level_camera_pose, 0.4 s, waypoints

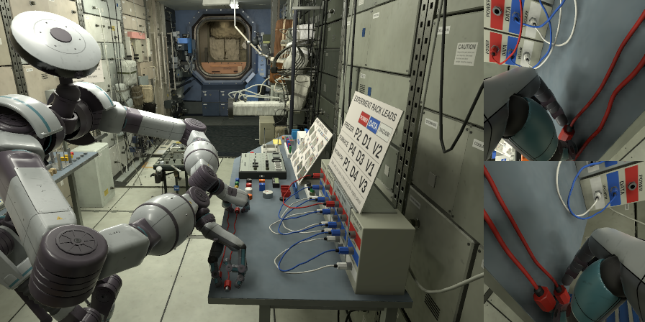R -45 634 799, -2 76 -65, 100 0 -4, 19, tips 21 31 153, 22 85 155, 9 55 92. L -24 634 1250, 3 77 64, -100 0 5, 14, tips 21 -34 153, 23 -81 154, 9 -54 93. Base. Camera 653, 0 32 95, 100 1 0
R489658450498576435600500496019t500500500i500500500m500500500 L494658562503577564400500505014t500500500i500500500m500500500 B500500500

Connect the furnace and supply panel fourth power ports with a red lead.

R489659450498576436600501497011t500506500i501493500 L494659563504576565400499506003t500492500i501506501
